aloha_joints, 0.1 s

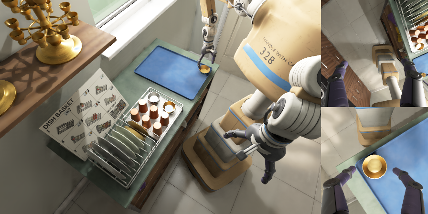R joints -10 87 -96 108 17 -7 91, -32 -448 922, 3 23 -97, 99 -12 0, 90, tips 0 -54 146, 0 53 147. L joints 130 6 -121 70 -82 45 -124, 440 172 1338, 0 0 -100, 0 -100 0, 126, tips 0 75 146, 0 -74 147. Torso joints 733. Base. Camera 728 179 1848, -28 -45 -85, -86 52 1
[2.266, 0.108, -2.107, 1.226, -1.431, 0.792, -2.161, 1.00, 0.000, 0.075, 0.146, 0.000, -0.074, 0.147, -0.168, 1.522, -1.680, 1.888, 0.302, -0.116, 1.587, 0.71, 0.000, -0.054, 0.146, 0.000, 0.053, 0.147, 0.733, 0.000, 0.000, 0.000]

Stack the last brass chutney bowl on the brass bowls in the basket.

[2.266, 0.108, -2.107, 1.226, -1.432, 0.793, -2.161, 1.00, 0.000, 0.075, 0.146, 0.000, -0.074, 0.147, -0.161, 1.451, -1.668, 1.801, 0.285, -0.103, 1.605, 0.72, 0.000, -0.054, 0.146, 0.000, 0.053, 0.147, 0.733, 0.000, 0.000, 0.000]
